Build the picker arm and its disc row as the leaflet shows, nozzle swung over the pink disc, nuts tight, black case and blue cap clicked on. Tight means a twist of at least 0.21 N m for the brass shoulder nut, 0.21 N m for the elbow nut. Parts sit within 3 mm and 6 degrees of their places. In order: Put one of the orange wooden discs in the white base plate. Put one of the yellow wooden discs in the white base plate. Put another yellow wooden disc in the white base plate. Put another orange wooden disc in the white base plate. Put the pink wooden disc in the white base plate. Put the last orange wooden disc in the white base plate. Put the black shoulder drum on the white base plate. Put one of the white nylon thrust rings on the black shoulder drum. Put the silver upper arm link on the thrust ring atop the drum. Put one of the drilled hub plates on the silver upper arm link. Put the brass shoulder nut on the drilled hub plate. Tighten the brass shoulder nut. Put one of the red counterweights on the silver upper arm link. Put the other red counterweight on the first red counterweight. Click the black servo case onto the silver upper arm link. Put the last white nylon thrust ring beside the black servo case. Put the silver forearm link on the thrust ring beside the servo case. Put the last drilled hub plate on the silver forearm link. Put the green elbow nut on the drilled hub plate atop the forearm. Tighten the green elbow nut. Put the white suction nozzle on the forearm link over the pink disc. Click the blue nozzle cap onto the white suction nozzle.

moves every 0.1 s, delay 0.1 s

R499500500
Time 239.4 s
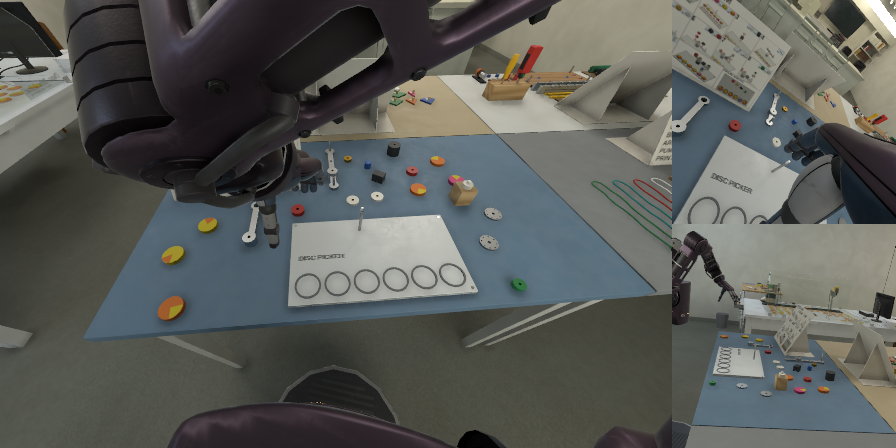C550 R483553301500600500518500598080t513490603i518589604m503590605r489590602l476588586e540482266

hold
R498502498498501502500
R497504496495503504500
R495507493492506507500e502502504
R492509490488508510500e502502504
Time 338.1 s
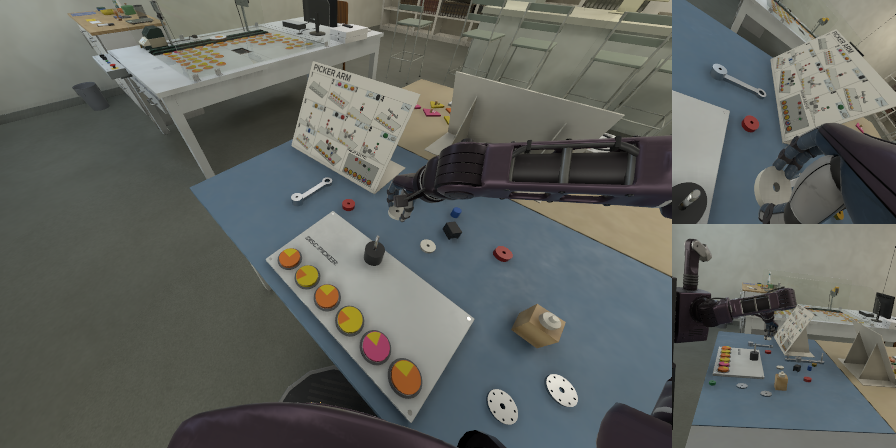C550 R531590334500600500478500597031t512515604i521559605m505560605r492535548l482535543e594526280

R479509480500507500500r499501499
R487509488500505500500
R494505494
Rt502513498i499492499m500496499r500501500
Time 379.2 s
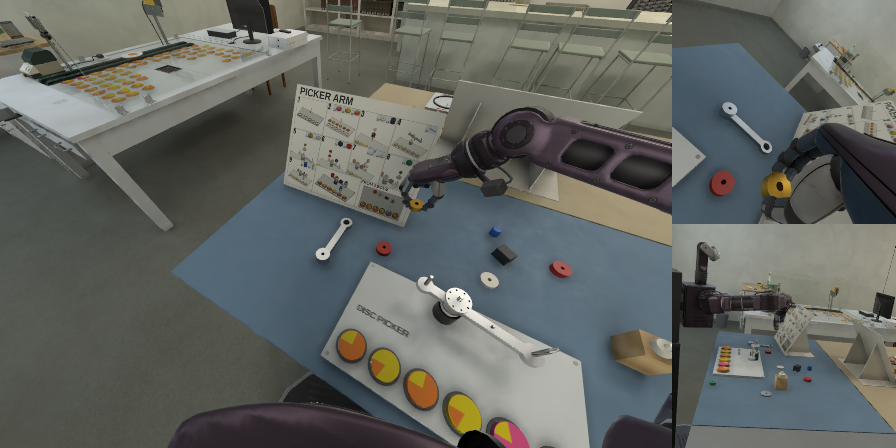C550 R540583333501600500410501543021t513521604i520555605m505556605r491535547l482535543e602537273

hold
R498502498499499500500
hold
R498500499500500500500
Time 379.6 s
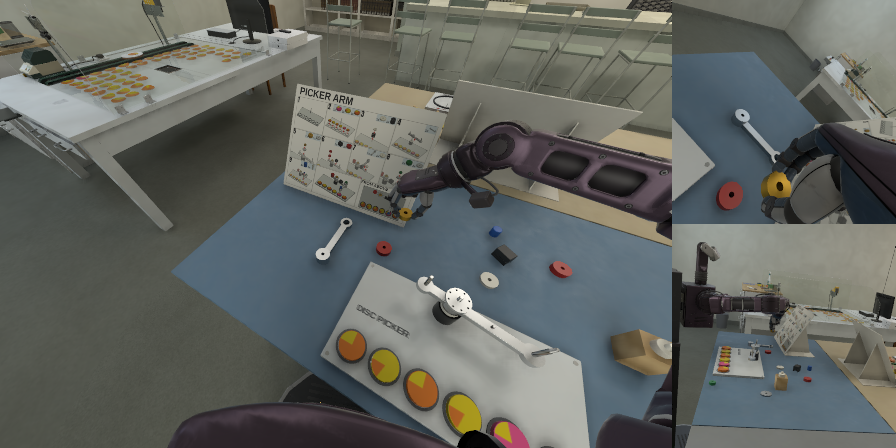C550 R536587331500600500407500536021t513521604i520555605m505556605r491535547l482535543e602539275

Rt500517495m500490496r500501499
hold
hold
B495496500
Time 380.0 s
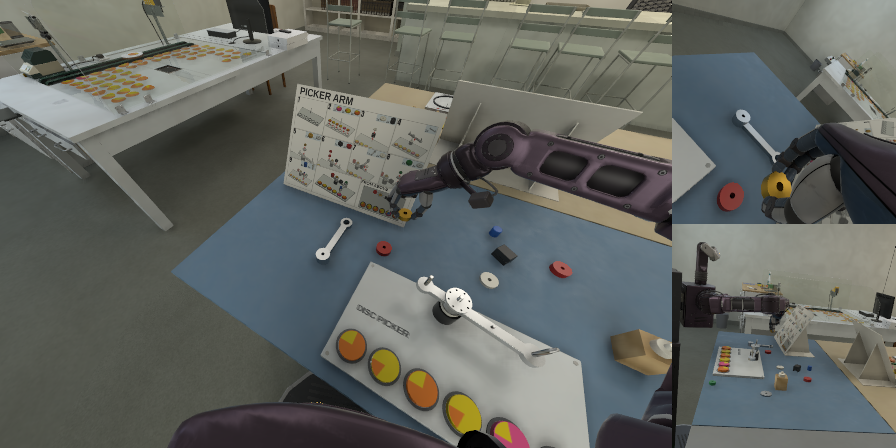C550 R536587331500600500407500536021t513521604i520555605m505556605r491536547l482535543e602539275

B485489500
B473480499
B463473499
B457468499
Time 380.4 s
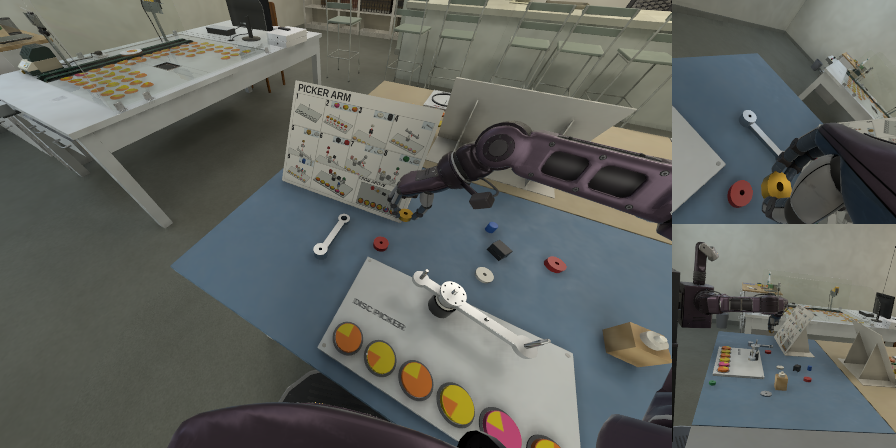C550 R536588330500600499407500536021t512521604i520555605m505556605r491536547l482535543e603539273

R500499499 B453464499
B453464499
B456468499
B464474499
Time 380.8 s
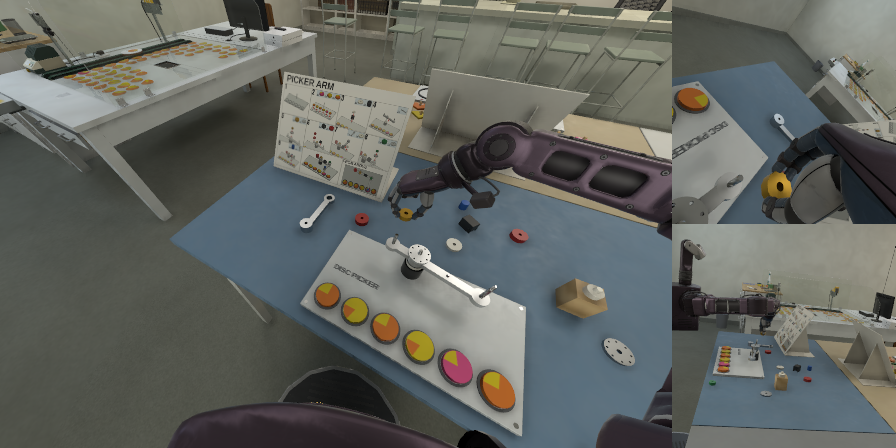C550 R536587331500600500407500536021t512521604i520555605m505556605r491536547l482535543e602539275

B474481499
B487490500
hold
hold
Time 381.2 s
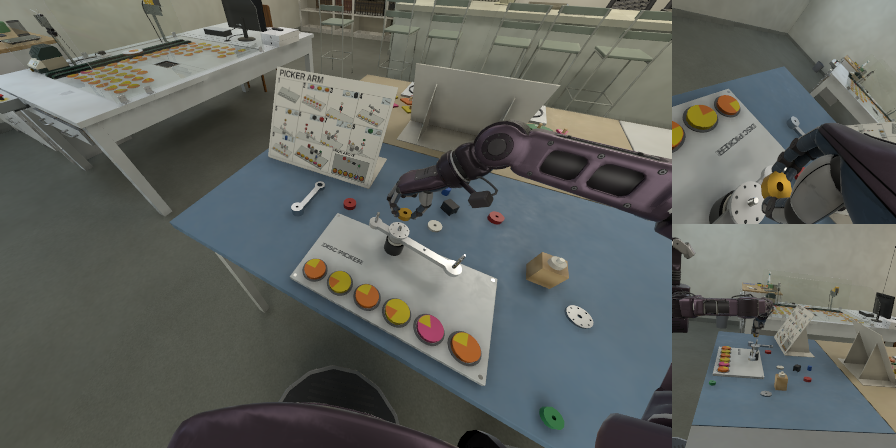C550 R535587331500600500407500536021t512521604i520555605m505556605r491536547l482535543e601539277

hold
hold
hold
hold
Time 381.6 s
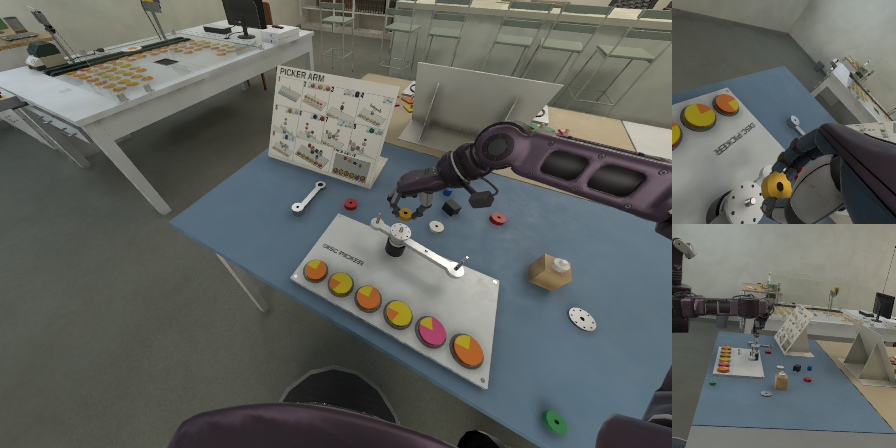C550 R536587331500600500407500536021t512521604i520555605m505556605r491536547l482535543e602539275

hold
R499501500
R499507500
R499512500
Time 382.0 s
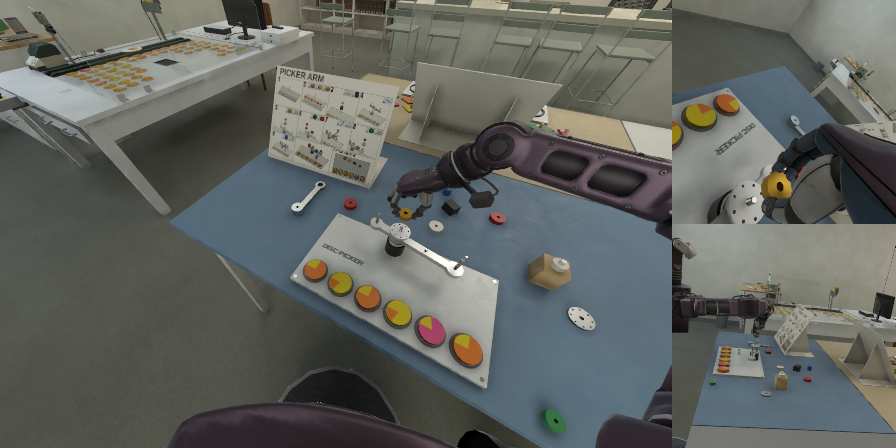C550 R536587331500600500407500536021t512521604i520555605m505556605r491536547l482535543e602539275

R498510500
hold
hold
hold
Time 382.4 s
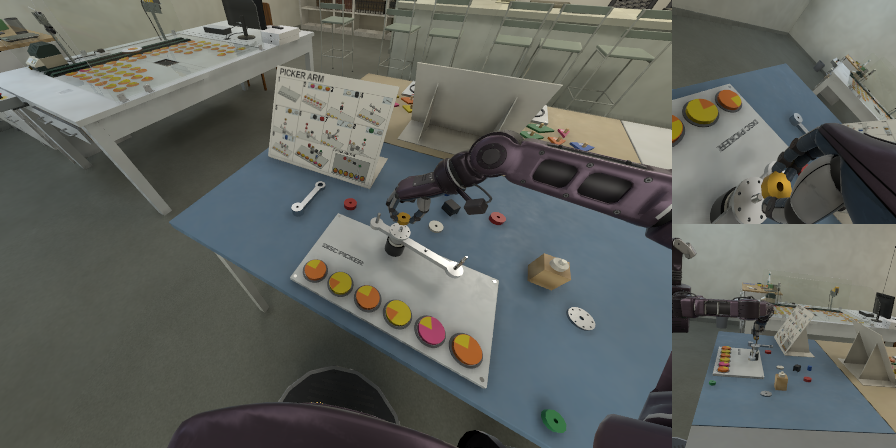C550 R536591331500600500407500536021t512521604i520555605m505556605r491536547l482535543e601541276

R500503498
R501508497
R501509498
R500507499
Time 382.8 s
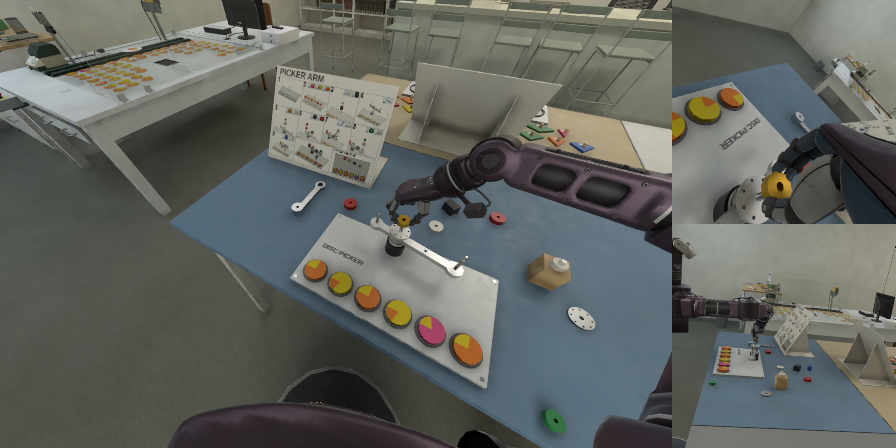C550 R536593331500600500407500536021t512521604i520555605m505556605r491536547l482535543e602542275

R499505499t502517496
R498504499
R499503499
R499503500
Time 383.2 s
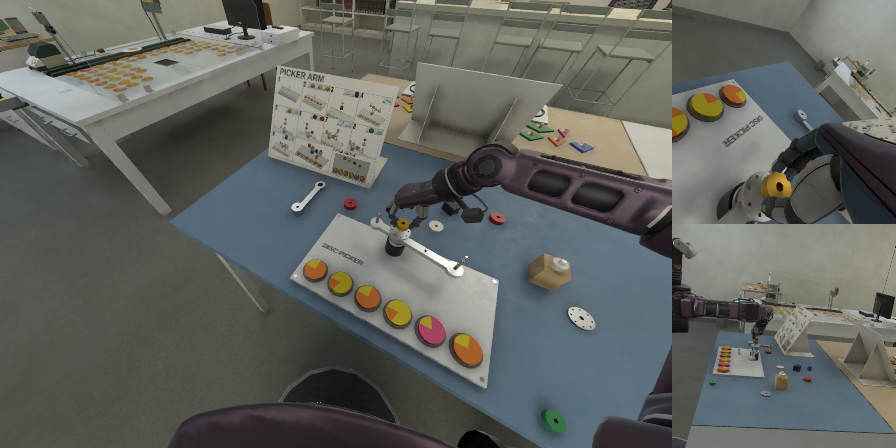C550 R536595331500600500407500536021t513521605i520555605m505556605r491536547l482535543e602543275

hold
hold
hold
R499502499
R499505499
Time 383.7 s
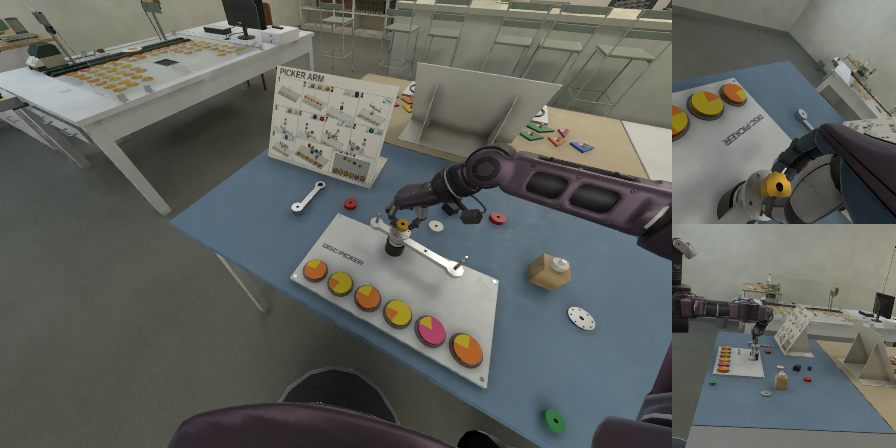C550 R536596331500600500407500536021t513521605i520555605m505556605r491536547l482535543e602543276

hold
R499501500500503500500
R499500500500516499500e501485496
R499500500500531499500
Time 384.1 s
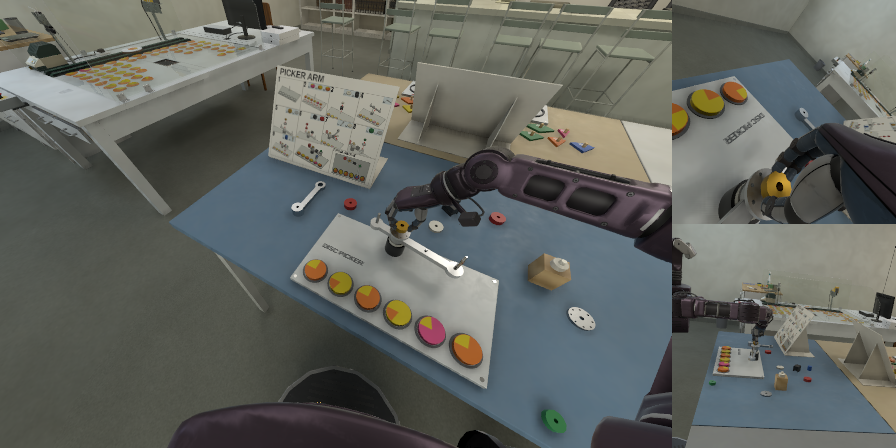C550 R536598331500600500407500537021t513521605i520555605m505556605r491536547l482535543e602544275

R498500499500539500500
R499500499500541501500e498483498
R499500499500541500500
R498500500500544500500
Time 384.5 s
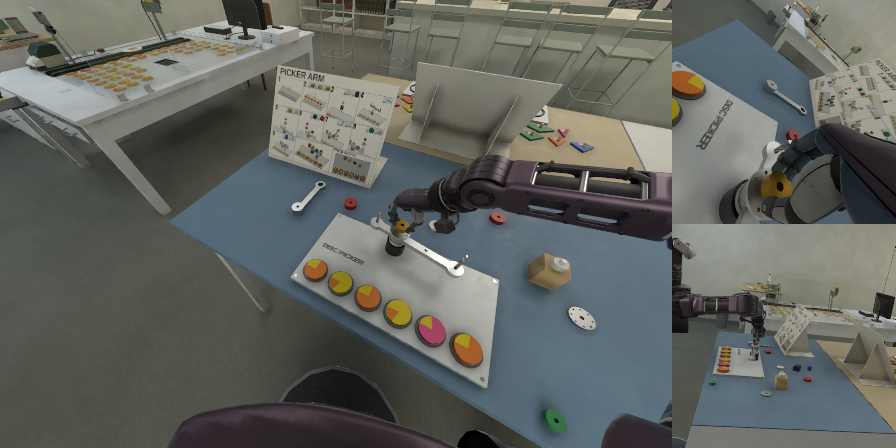C550 R536598331500600500430501572021t512521605i520555605m505556605r491536547l482535543e602535274

R498500500500550500500e485502519
R499500500500556500500e474496528
R498500500500558499500e461479534
R498500500500558499500e448462534
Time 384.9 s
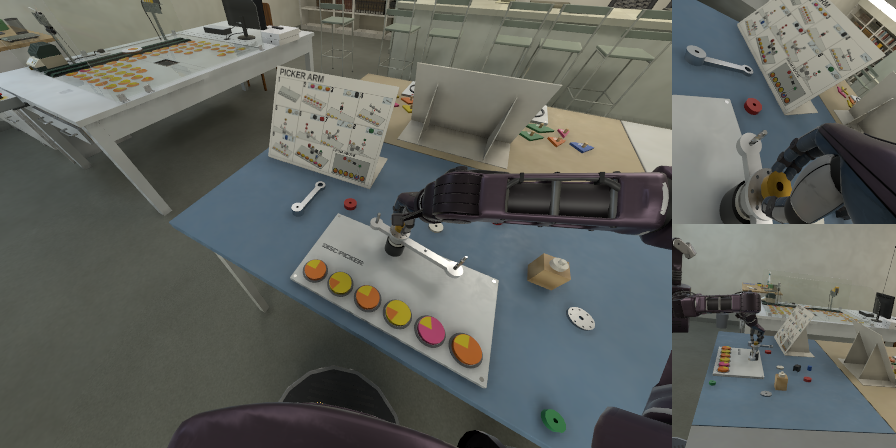C550 R536598331499600499498501600021t512522605i520555605m505556605r491536547l482535543e596535281

R499500500500559499500e436455531
R500500500500558499500e430458524
R500500499499558498500e429463517
R500500499499559499500t504517495e433474512
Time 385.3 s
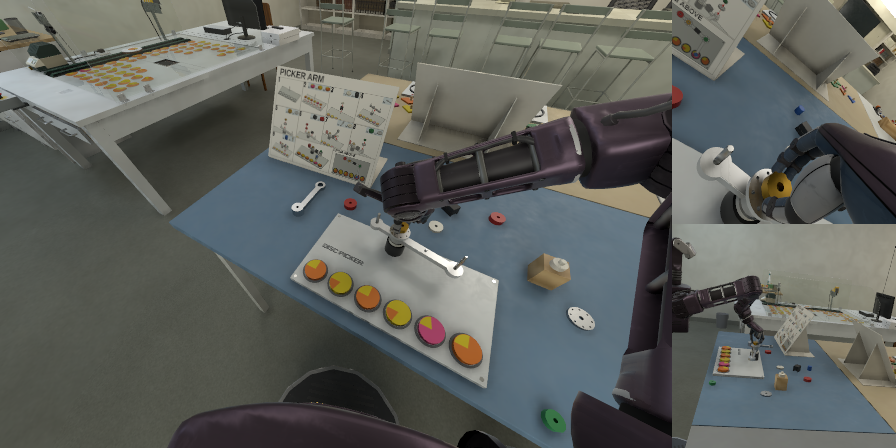C550 R536598332499600500571501570021t512521605i520554605m505556605r491536547l482535543e573519292

R500500499500559499500e443486509
R499500499500548499500t501510498i499496499m500495498e459496507
R498500498500526499500t499501500i500499500m500499500
R499501498t499498500i500502500m500502500
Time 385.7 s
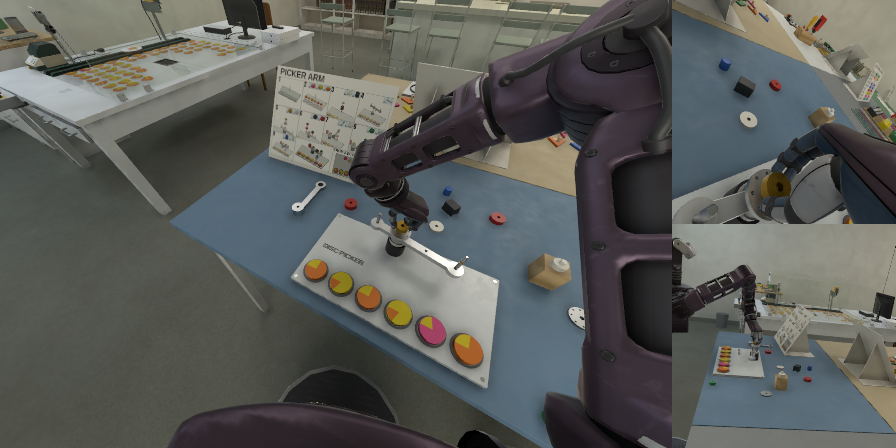C550 R537598332500600500600500506021t513521605i520554605m505555605r491536547l482535543e551511296

Rt500496500i500504500m500504500
R498501498500489500500t500494500i500508500m500507500r500500501l500500501
R499501499500468500500t500495499i500507500r500499503l500499503e507488492
R499500499499449500500t500498500i500504500m500503500l500498505e521487488
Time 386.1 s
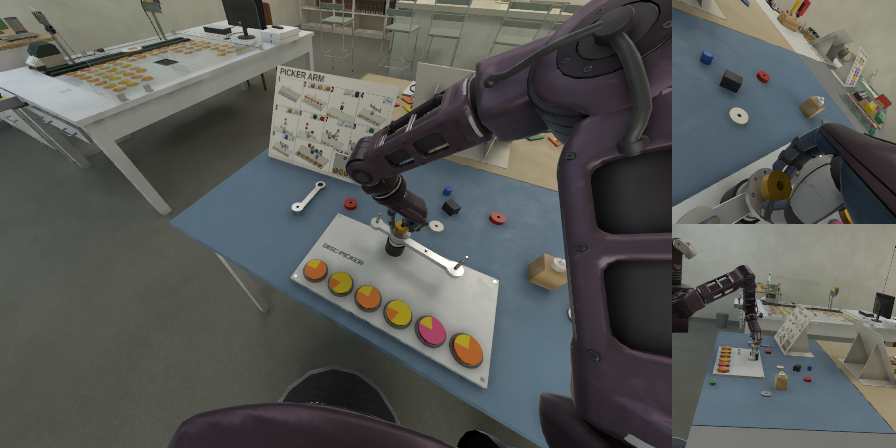C550 R537598331500600500600500493028t512518605i520558605m505559605r491536547l482535543e549512296

R499499498499442500500r500499505e541497488
R499499499500441501500l500500503e551503486
R499500499500441501500t500501500r500500503l500500502e561513483
R498500499500442501500l501500501e571528479
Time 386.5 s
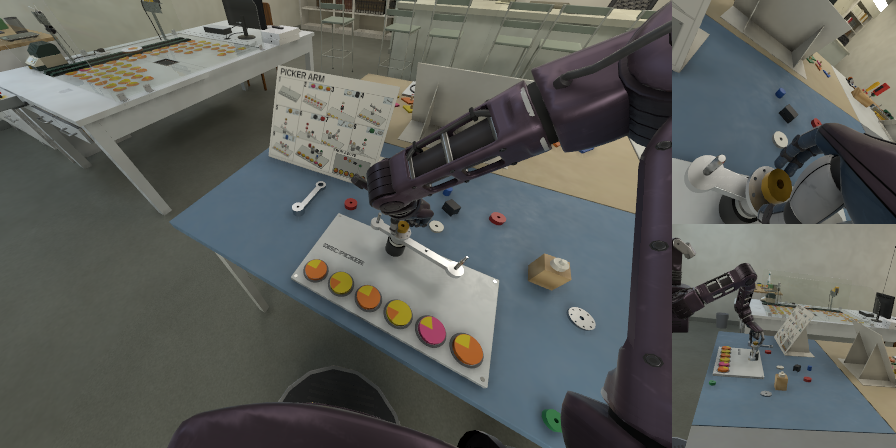C550 R537598331500600499574500567036t512515605i520563605m505563605r491534552l482533548e563509291

R499500499501442501500r500500502l501500501e575543474
R501500500501442501500l501500501e567546469
R501500500500441500500e551532468
R501499500501446500500r500499501l500500501
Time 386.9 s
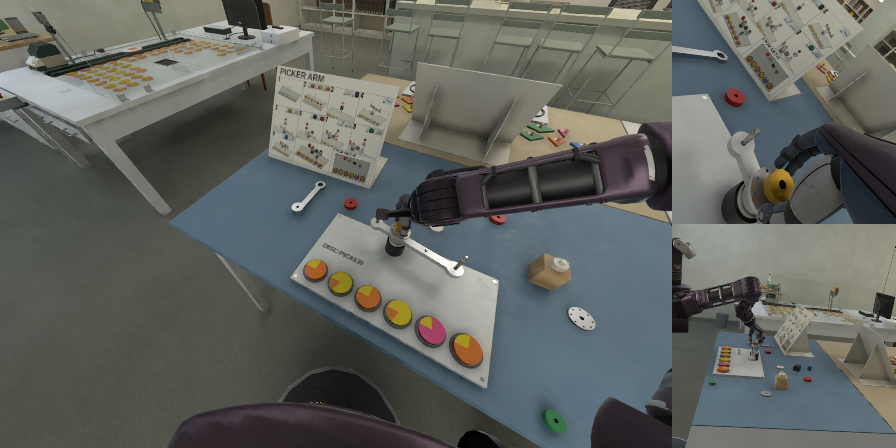C550 R536599331500600499501501600035t512515605i520563605m505563605r492534554l482533549e590523282

R499499500501457501500
R499499501500465501500
R500499502500470501500e501499498
R500499502501469500500e510522498
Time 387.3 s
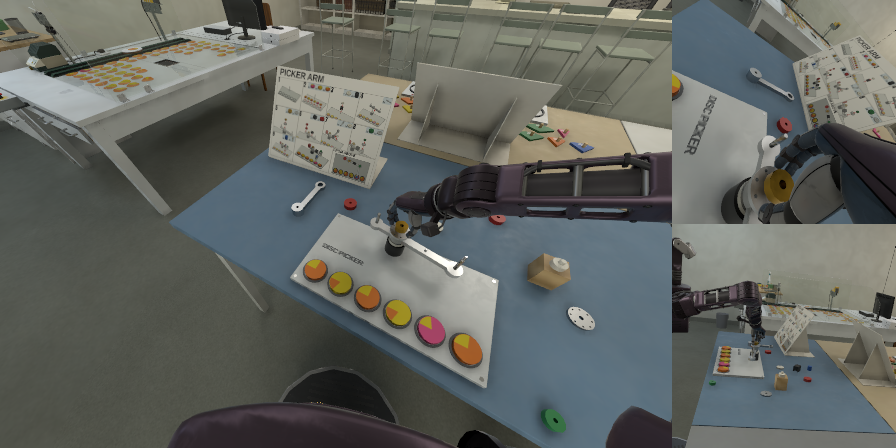C550 R536599331501600500445501584035t512515605i520563605m505563605r492534555l482533550e597524276

R500500500500466500500e515542499
R500500499500463500500e511549503
R499500499500459500500
R499500499500450500500
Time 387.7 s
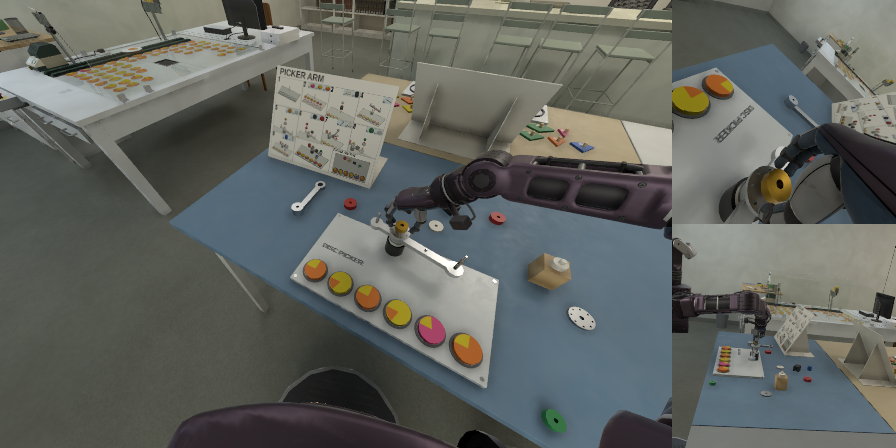C550 R537598331501600500411501545035t512515605i520563605m505563605r492534555l482533550e601537276

R498500500500443500500t500506500i500495500m500495500
R498500500500441501500e469509533
R498500500500451501500t500506500i500495500m500495500e469496529
R498499499500473500500t500505500i500494500m500495500
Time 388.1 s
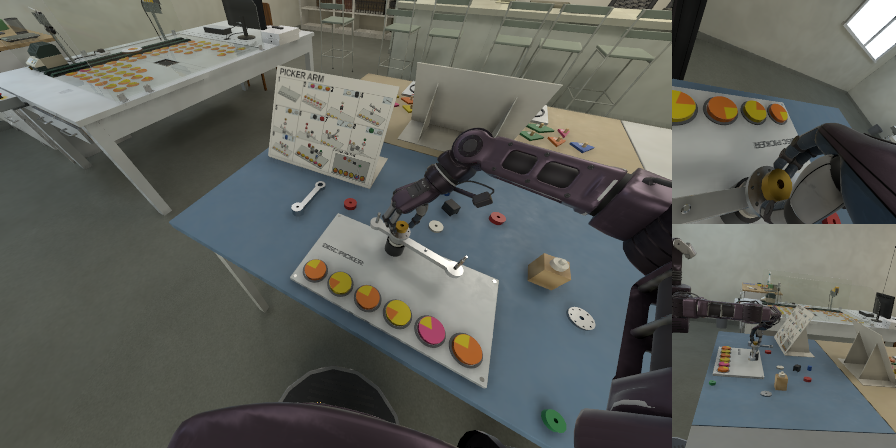C550 R537598331500600500404500472028t512519605i520560605m505560605r492534555l482533550e593546286

Rt500502500i500498500m500499500
Rt501510498i499496499m500497499r500500499l500500499
Rt501517495i499494498m500495498r500500497l501500498
R499499500500502499500t502516495
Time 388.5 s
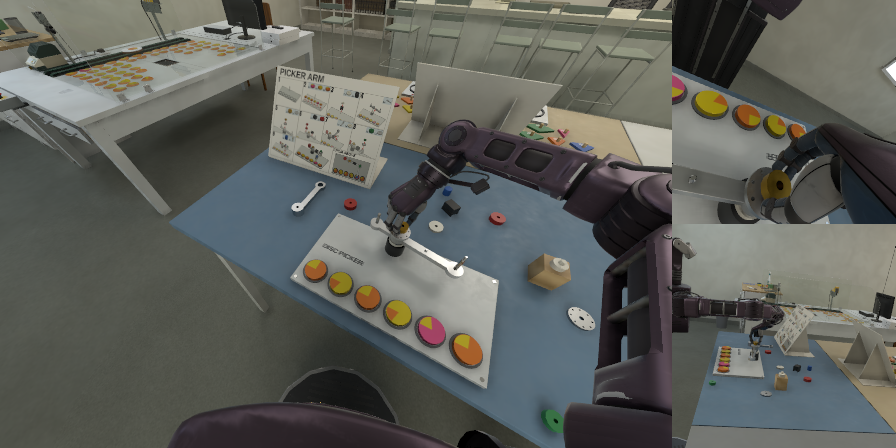C550 R537598331499600500413499450025t512520605i520557606m505557605r492534555l482533550e588545289

R499499500500521499500t502513496i499495498l501500498
R499498499501543499500t502512497r500500498l501500498e527491474
R499498499501556500500t501512497r500500498
R499498499501557500500i499494499r500500498l500500498e524479470
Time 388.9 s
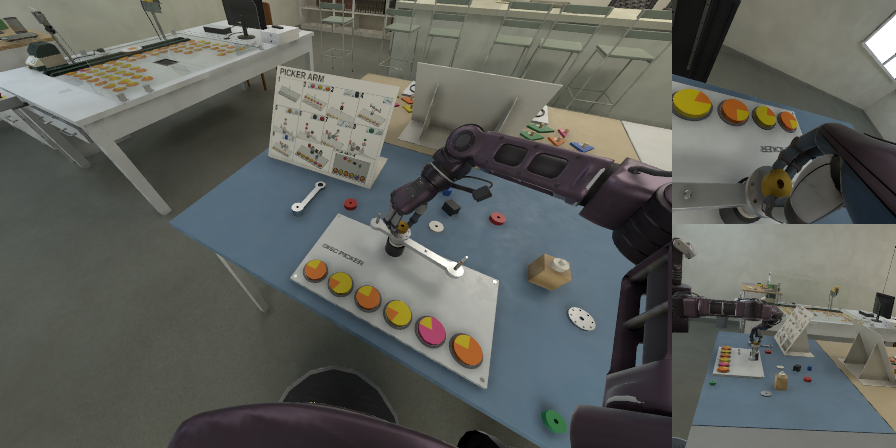C550 R537599331501600500403501477022t513522604i520557605m505557605r492534552l483533547e594543285

R499498500500551500500t501514496i499493499m500493498r500500498l500500498
R499499500501543500500t501516495i499492498m500492497r500500498e504467485
R499499500501538500500t501517495i499491498r500500498l500500498
R499498499500535501500r500501498e492466495
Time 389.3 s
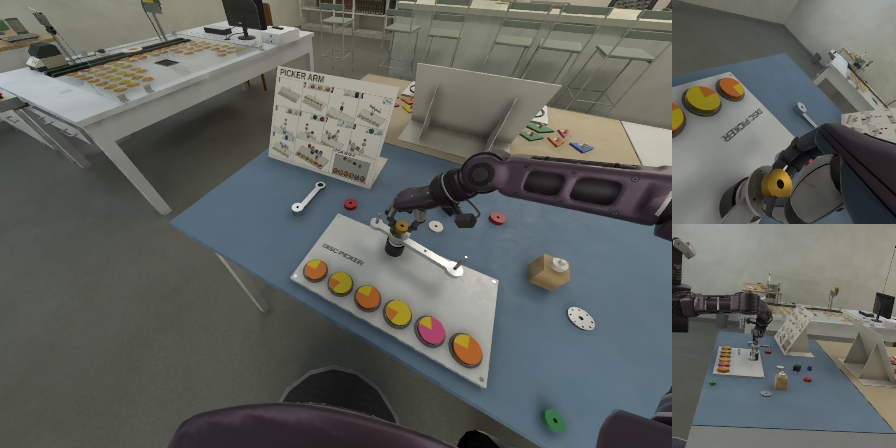C550 R537599331501600499409501541022t513522604i520557605m505557605r492533550l482533545e600534276

R499499499499533501500i499492498l500501499e497486497
R499499499500532500500e504508499
R499499499500534500500e506520502
R499499500500543500500
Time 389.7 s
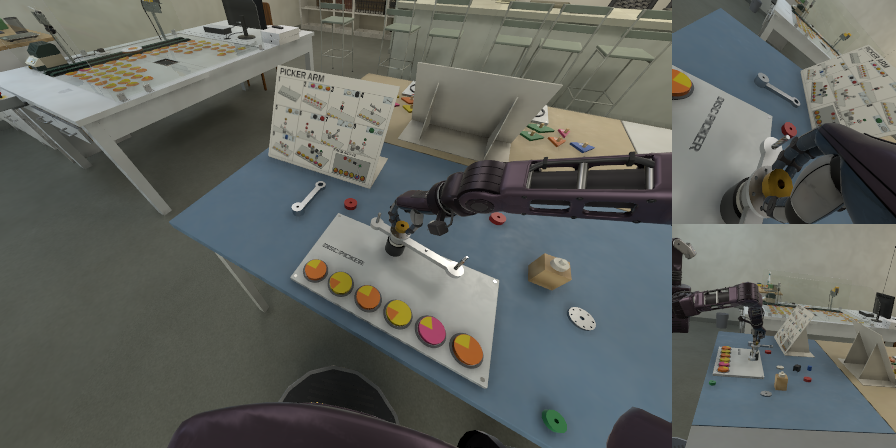C550 R537598331500600499438501579022t512523604i520557605m505558605r492534548l482534544e599527275

R499499500500553500500t503516495m500491497r500501499l500501499
R499498500501559499500e470495530
R498499500501559499500e454474534
R498499500500560499500e439459533
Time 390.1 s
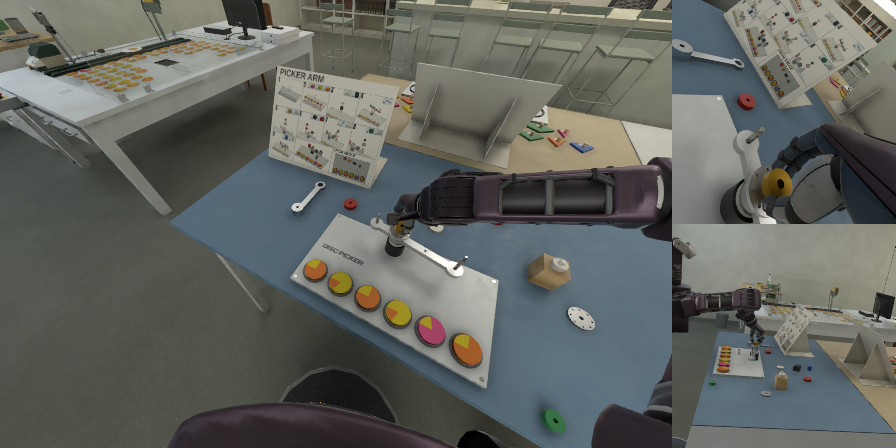C550 R537599331500600499497501600022t512523604i521557605m505558605r492535548l482535543e594531282

R499499500500559499500e431456526
R500499499500560499500e427462520
R500498499500560499500e433472514
R500498499499560499500e442484510
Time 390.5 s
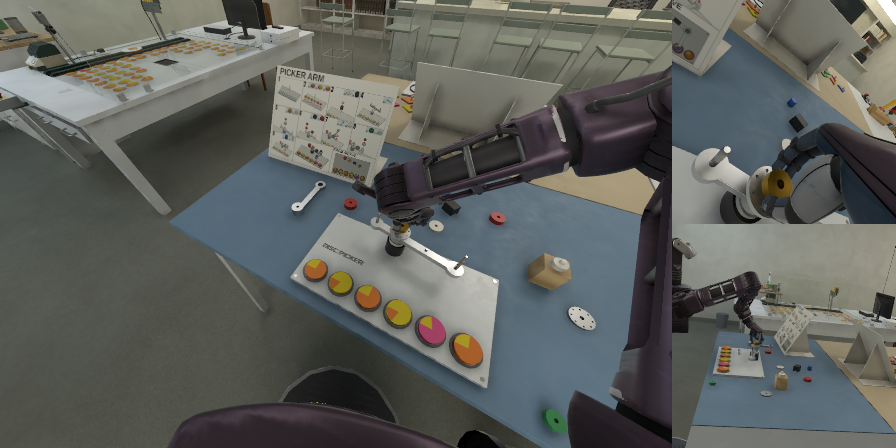C550 R537599331500600500578500562022t512522604i521557605m506557605r492535547l482535543e568515293

R500498500500556500500t502513497i499494499m499494498r500501500e457497509
R499498500500536500500t500505499i499498499m500498499
R499497499500514500500t500499500i500501500m500501500r500499500
R500498499t500497500i500504500m501503500r500499500
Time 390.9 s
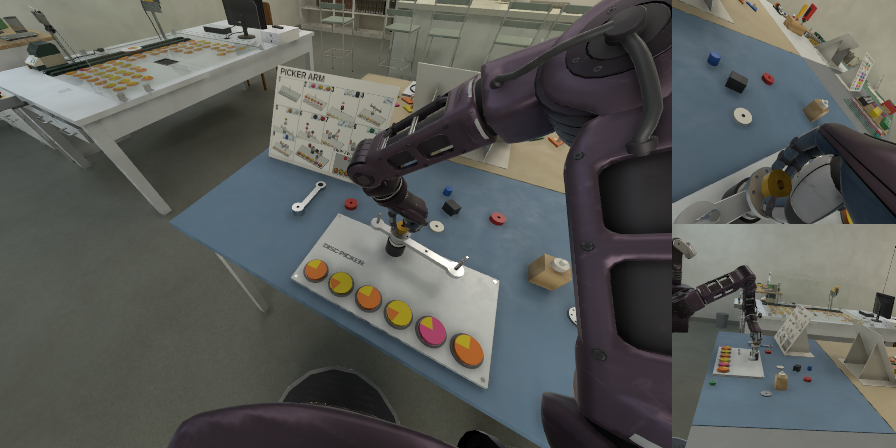C550 R537599331500600500600500494023t512522605i521557605m505558605r492536547l482535543e551512296

R499499499500496500500t501496500i500505500m500505500
R499500499500477500500t500495500i500505500m500505500r500500503l500500502
R499500499500456500500m500503500r500499503l500499503
R500500498500444500500t500498500r500499506l500498505e528489487
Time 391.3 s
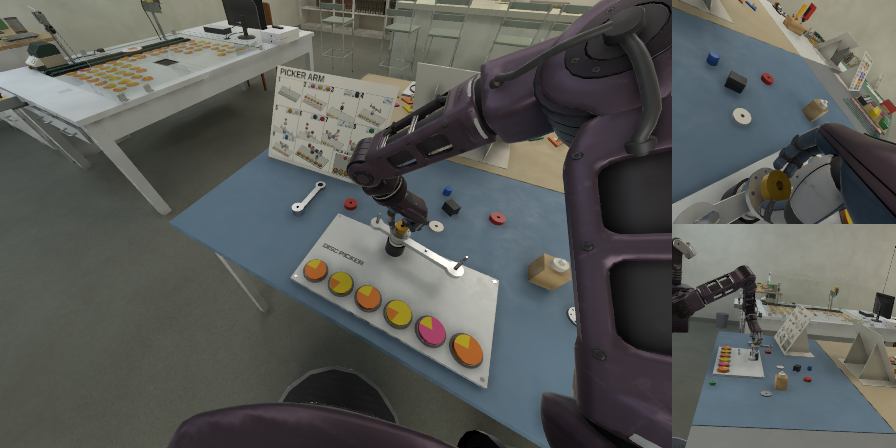C550 R537598331500600500600500505032t513517605i521562605m506562605r492535548l482535543e551512295

R499500498500441500500i499500500l500499503e546500486
R499499499500441501500l500500503e555506483
R499500499500441501500r499500503l501500503e565520480
R498499499500441500500e572534476
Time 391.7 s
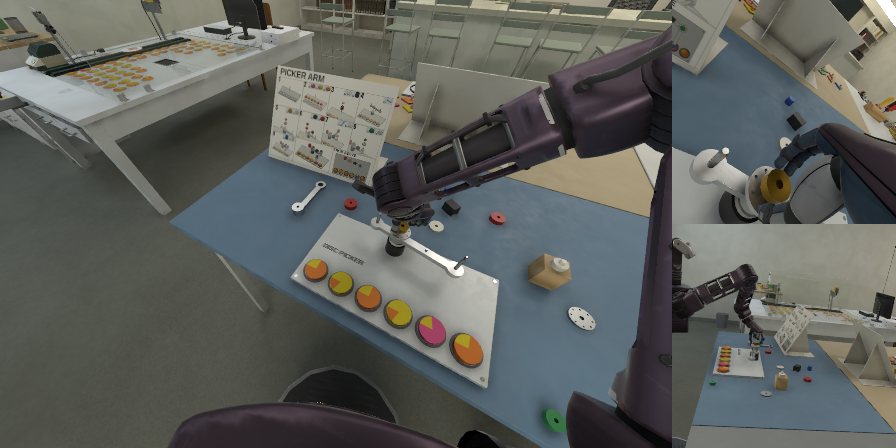C550 R537598331500600499566501575035t512515605i520563605m506563605r492534553l482533548e567510290

R499500499501441500500e572546471
R501500500501442501500e560544467
R501500500500443501500
R500500500500452501500
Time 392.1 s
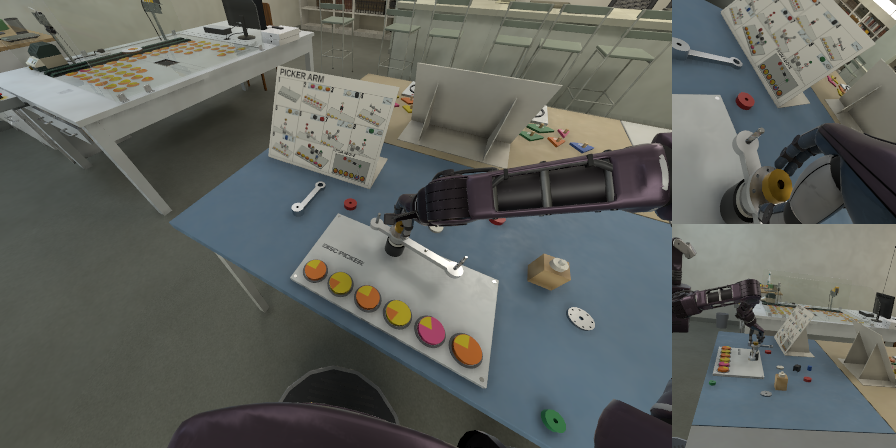C550 R536599331501600499488501599035t512515605i520563605m506563605r491534556l482533550e593525280

R499499500500462501500
R499499501500467501500e504502496
R500499502501467500500e510520497
R500500501501465500500e513540500
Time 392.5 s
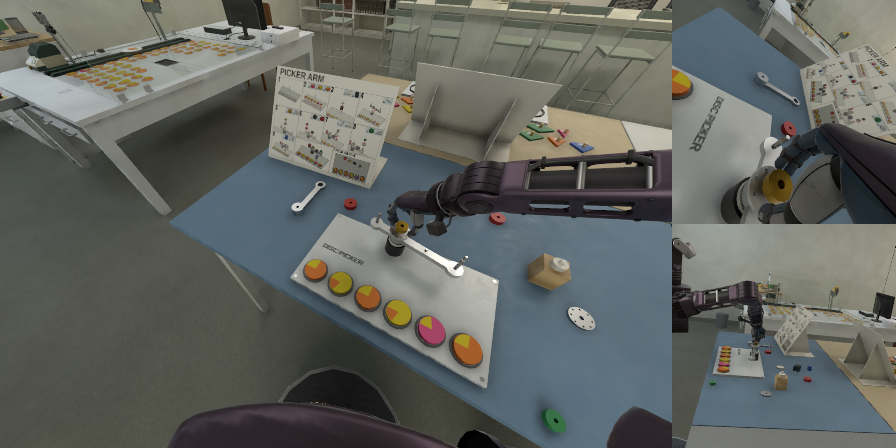C550 R537598331500600499435501576035t512515605i520563605m506563605r491534556l482533550e598525275

R500500500500462500500e510547503
R499500499500458500500
R498500499500451500500
R498499500500444500500t500506500i500495500m500495500
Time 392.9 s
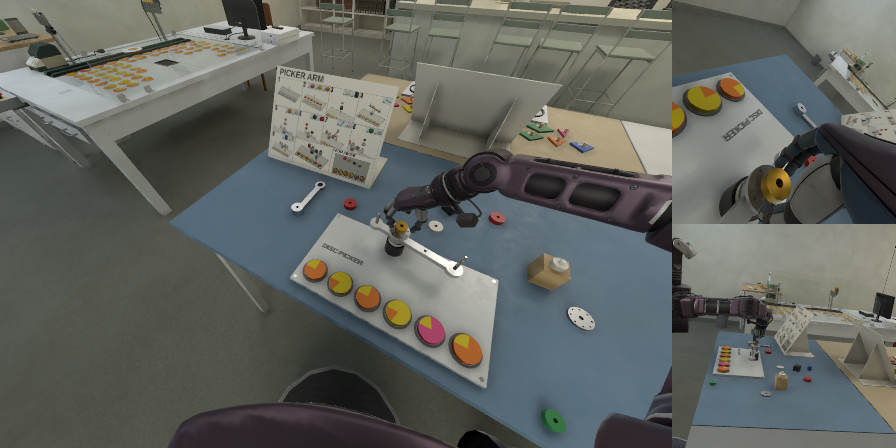C550 R537598331501600500408501540035t512515605i520563605m506563605r491534556l482533550e601541277

R498500500500441501500e469512534
R498500499500450501500i500495500m500495500e469499530
R498500499500471500500t500505500i500495500m500495500
R499499499t500502500i500499500m500499500
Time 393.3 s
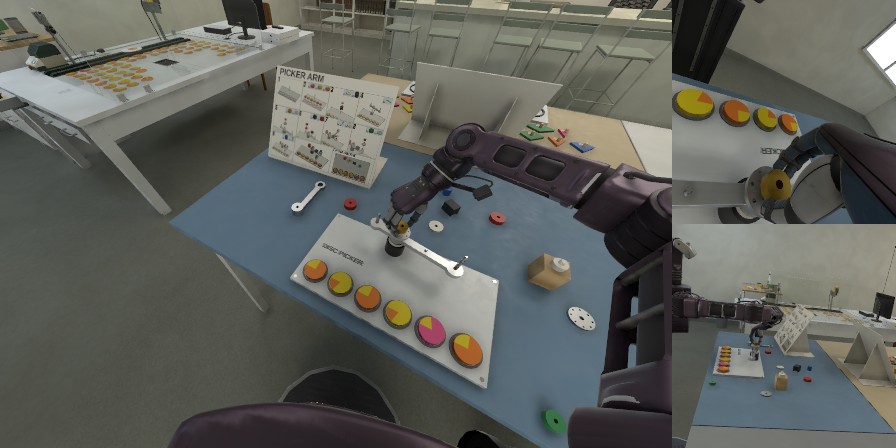C550 R537598331499600500409499458026t512520605i520558605m506559605r491534556l482533550e590546288

Rt501509498i500497499m499497499r500500498l500500499
Rt501516495i499494498m499495497l500500498
R499500499500502499500m500494497r500500497
R499499499500519499500t501511497m500496498l501500498e512493489
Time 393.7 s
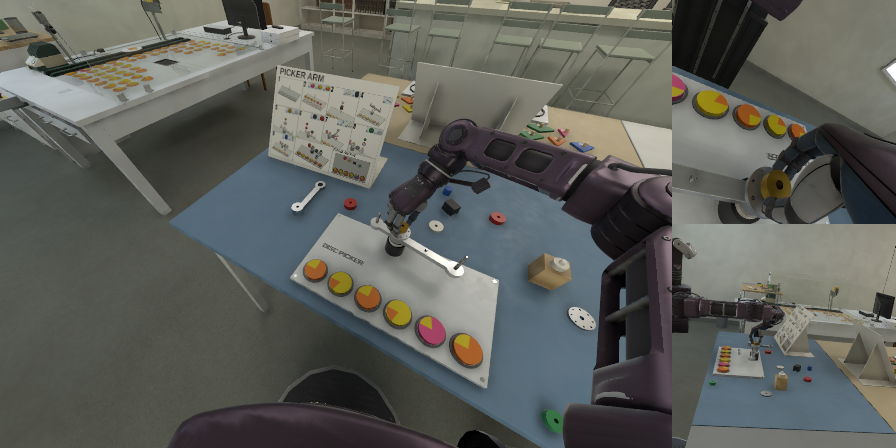C550 R537598331499600500413499450022t512522604i520557605m505557605r491534554l482533549e588546289

R499499499500541499500m500496499r500500498l501500498
R499499499501555499500t502511497r500500498
R499499500501558500500t503513497m500495499r500500498l500500498e525480469
R499499500501551501500t503514496i499493498m500494498r500500498
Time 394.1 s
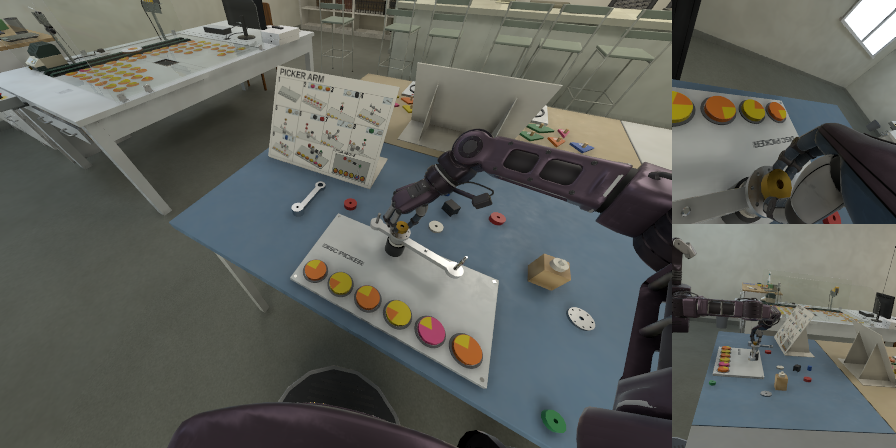C550 R537599331501600500400501495022t511522604i520557605m505557605r491533552l482533547e596543282

R498499500501543501500t503516496i499492498m500493498r500500498l500500498e505469485
R498500500500537500500r500501498
R499500499500535500500t502516495m500494498r500501498l500501498
R499500499500533500500e493477498
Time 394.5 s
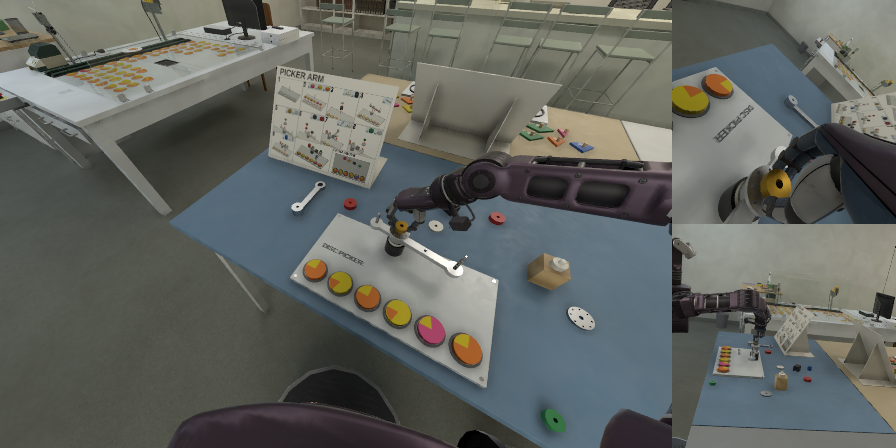C550 R537599332501600500417500556021t512522604i520557605m505556605r492533549l482533545e599531276

R498500499499532500500
R499500499500533500500
R499500500500541500500t504516496r500501499l500501499
R499499500500552500500
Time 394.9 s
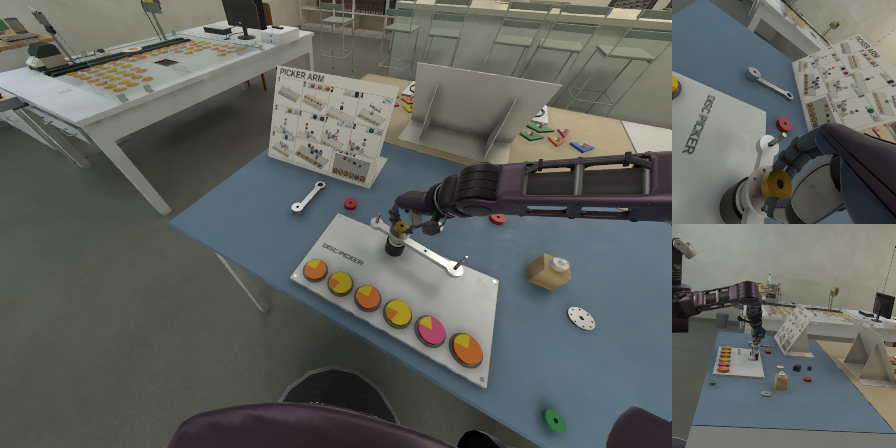C550 R537599331500600499450501587021t511523604i520557605m505557605r492534548l482534543e597525276

R499499500500558500500e476503527
R498500500501559499500e461489533
R498500500500560499500e445472533
R498500500500559499500t504516495r500501499e432462528
